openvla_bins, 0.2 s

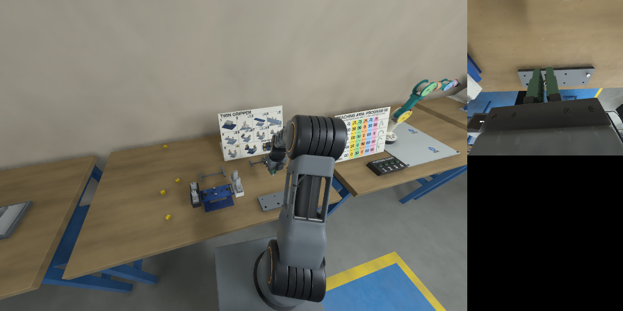R 201 78 806, 0 69 72, 92 -28 27, 8. Base. Head -10 46. Camera 763, 0 -69 -72

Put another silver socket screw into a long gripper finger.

96 112 123 128 119 119 0 128 128 128 128 128
